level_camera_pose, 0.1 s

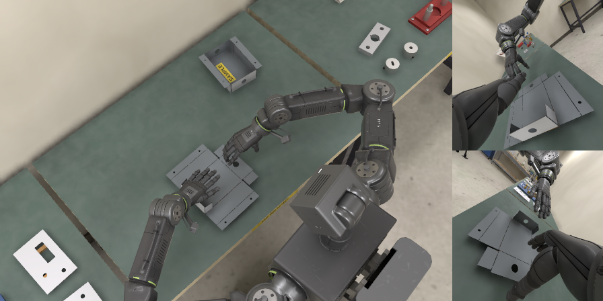R 31 1533 775, -11 99 -5, -87 -12 -47, 81, tips 12 -10 103, 17 89 104, 3 90 105, -10 90 102, -24 88 86. L -95 1516 623, 11 98 15, -55 18 -82, 25, tips 46 -87 62, 23 -121 81, 4 -129 85, -15 -122 82, -34 -103 72. Base. Camera 2469, -1 89 46, 100 1 0
R508883444489599495413488453081t500500500i500500500m500500500r500500500l500500500 L476879406511598515445518418025t500500500i500500500m500500500r500500500l500500500 B500500500

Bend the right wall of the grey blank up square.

R512883447488599494412486454081 L475877410508599512446514417025t501500500i500499499m500500499
